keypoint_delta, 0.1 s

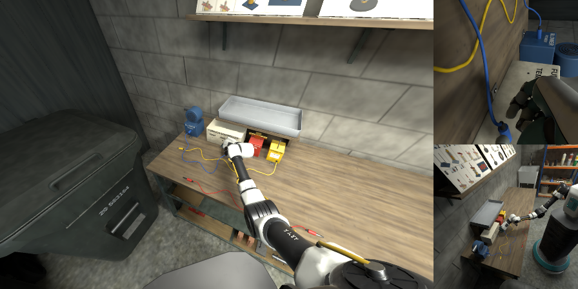R 101 631 656, 31 65 70, -92 1 40, 12, tips 18 28 106, 18 66 107, 7 43 74, -10 40 65, -22 39 58. Base. Camera 676, 1 68 73, 100 -1 0

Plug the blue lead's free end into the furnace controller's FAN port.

R497500495496501501504501498t500499500i500501500m500500500r500500501l501500501 B500500500
